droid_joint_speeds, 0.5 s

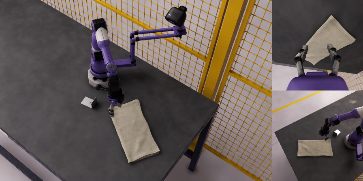R joints -11 6 118 1 49 -45, 290 52 109, 12 1 -99, -82 57 -9, 58. Camera 1230 -2 1537, -59 9 -80, 13 99 2

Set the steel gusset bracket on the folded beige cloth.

[0.51, -0.39, 0.64, 0.16, -0.01, -0.59, 0.10]
